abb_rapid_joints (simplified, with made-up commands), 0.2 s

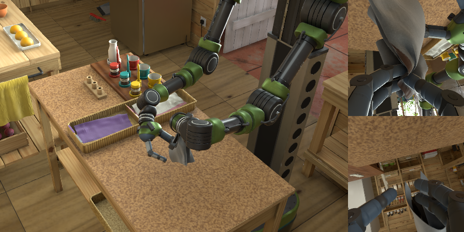R joints -14 23 68 54 -45 -161, 636 112 151, -11 91 -41, -99 -5 16, 25, tips 0 -22 145, 12 20 146, -12 20 147. L joints 10 40 68 75 -113 147, 590 155 288, -54 -48 -69, 41 -87 28, 0, tips 0 5 141, 12 -7 145, -12 -8 144. Torso joints 676. Base. Camera 1273 999 1183, -47 -63 -61, -82 57 3
T_ROB_R: MoveAbsJ [-14.0,22.9,67.9,53.9,-45.3,-161.3], v10, fine, tool0;
T_ROB_R: g_MoveTo 25.1;
T_ROB_R: Set_thumb [0.0,-21.9,145.2];
T_ROB_R: Set_index [11.5,20.2,146.5];
T_ROB_R: Set_middle [-11.5,20.4,146.6];
T_ROB_L: MoveAbsJ [9.7,39.7,68.4,74.9,-113.3,146.7], v10, fine, tool0;
T_ROB_L: g_MoveTo 0.0;
T_ROB_L: Set_thumb [0.0,5.0,141.4];
T_ROB_L: Set_index [11.5,-7.0,144.7];
T_ROB_L: Set_middle [-11.5,-7.5,144.5];
Set_torso [676.2];
Set_base [0.0,0.0,0.0];

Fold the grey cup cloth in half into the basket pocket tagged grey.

T_ROB_R: MoveAbsJ [-15.5,22.7,68.6,52.6,-44.4,-159.4], v80, fine, tool0;
T_ROB_R: g_MoveTo 21.5;
T_ROB_R: Set_thumb [0.0,-20.9,145.2];
T_ROB_R: Set_index [11.5,19.2,146.5];
T_ROB_R: Set_middle [-11.5,19.4,146.7];
T_ROB_L: Set_thumb [0.0,-7.0,135.4];
T_ROB_L: Set_index [11.5,4.4,139.3];
T_ROB_L: Set_middle [-11.5,2.6,140.1];
Set_base [-0.1,0.0,0.0];
